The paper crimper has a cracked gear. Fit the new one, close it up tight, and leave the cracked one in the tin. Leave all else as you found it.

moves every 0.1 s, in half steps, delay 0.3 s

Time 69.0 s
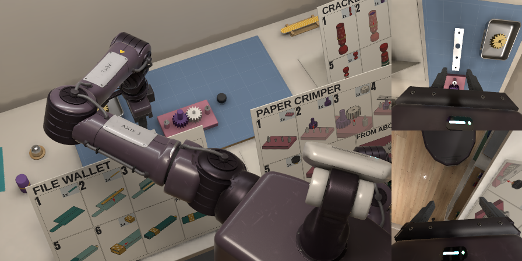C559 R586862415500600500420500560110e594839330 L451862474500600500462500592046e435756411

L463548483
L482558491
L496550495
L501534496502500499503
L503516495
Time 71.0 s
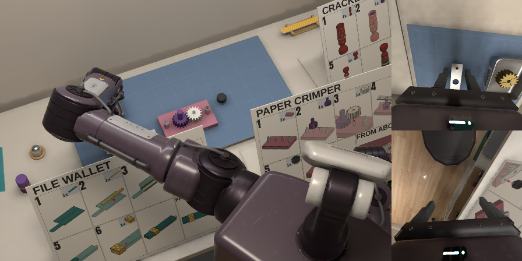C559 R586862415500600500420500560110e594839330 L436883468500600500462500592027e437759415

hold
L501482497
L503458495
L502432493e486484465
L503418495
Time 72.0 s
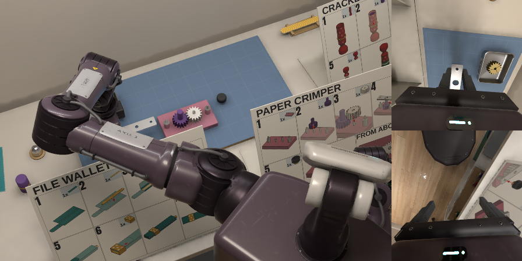C559 R586862415500600500420500560110e594839330 L438863468500600501462499592026e434753405

L585494533
L592498535
L589498534
L582498532499500498500
L568500528
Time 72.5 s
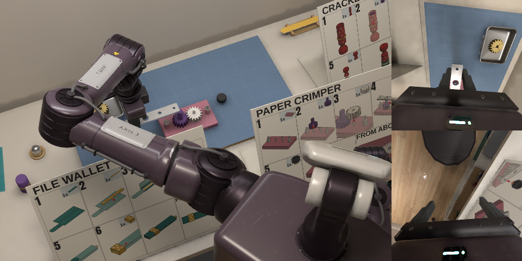C559 R586862415500600500420500560110e594839330 L460860477500600501462499592026e436757413

L550506517
L530510509
L514510504
L504508499
L501508497
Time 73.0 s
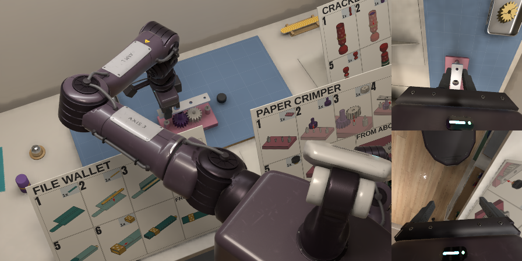C559 R586862415500600500420500560110e594839330 L474862483501600500462500592026e442762424

L501506497
L501504497
hold
hold
hold
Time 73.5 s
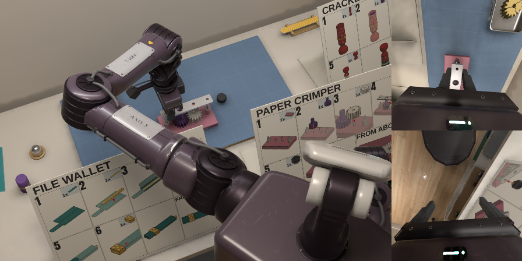C559 R586862415500600500420500560110e594839330 L475864484501600500462500592026e442763425

hold
L501500497
L499504498
L499506498
L501508497
L501508497
L499508498
L499508496
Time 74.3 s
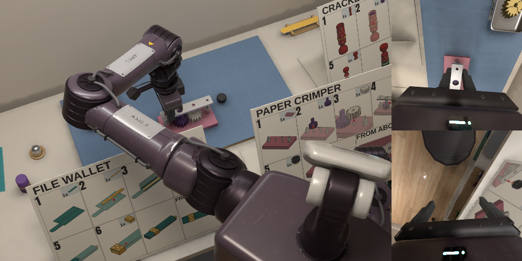C559 R586862415500600500420500560110e594839330 L475866484501600500462500592026e443764425

L501508496
L501506497
L501506497
L501508497
L501508497
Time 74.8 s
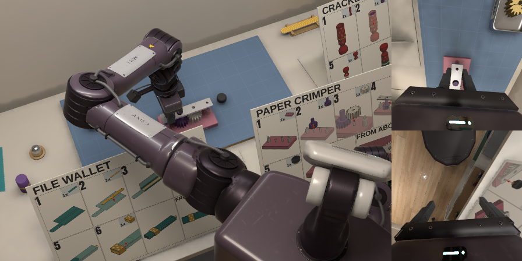C559 R586862415500600500420500560110e594839330 L474869484501600500462500592026e443764426

L501508497
L499508498
L499508498
L501506496
L501506496
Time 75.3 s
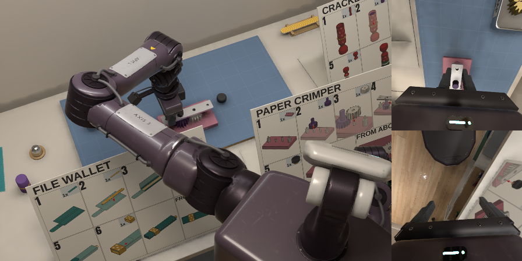C559 R586862415500600500420500560110e594839330 L475872484501600500462500592026e444765427

L501506497
hold
L499498498
hold
hold
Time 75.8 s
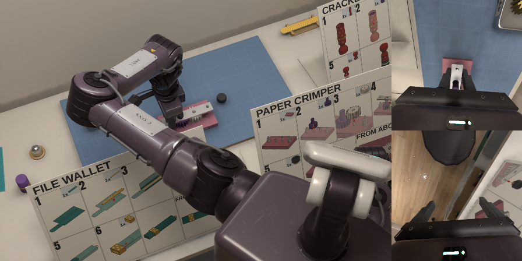C559 R586862415500600500420500560110e594839330 L475874484501600500462500592026e444765428

hold
hold
L501498497500500500518
hold
hold
hold
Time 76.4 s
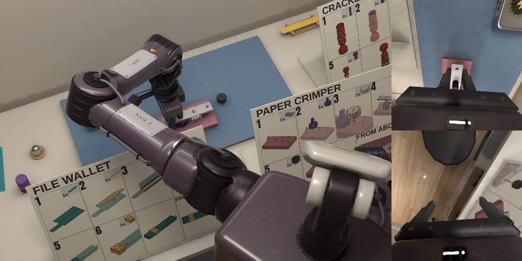C559 R586862415500600500420500560110e594839330 L474874484501600500462500592026e444765428

hold
L501484497
L499464498
L502450499
L506448500
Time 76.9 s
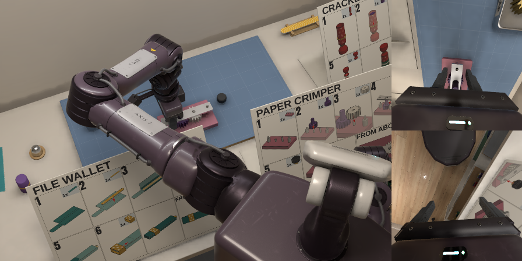C559 R586862415500600500420500560110e594839330 L475873484501600500462500592044e444765427

L520460508500492500500
L529478518500478500500
L542490526500470500500
L553496533500466500500
L559500533501466502500
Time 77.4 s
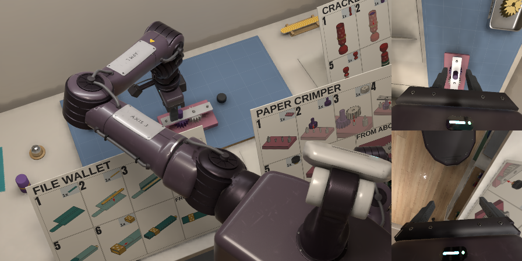C559 R586862415500600500420500560110e594839330 L478862486501600500455500589044e444764427

L561500532501466502500
L561498532500464500500
L560498535500464500500
L560500535500466500500
L559502533500466500500
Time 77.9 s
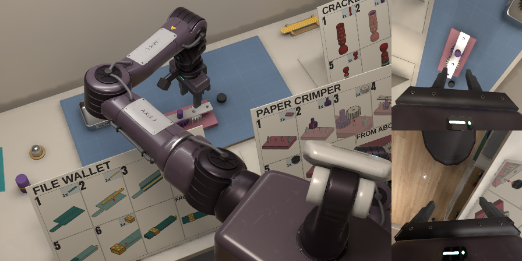C559 R586862415500600500420500560110e594839330 L493862495500600500431500572044e454772438

L549508528502464499500
L536518520503464501500
L525528511501466502500
L515536506500466500500e530514513
L507536502500474500500
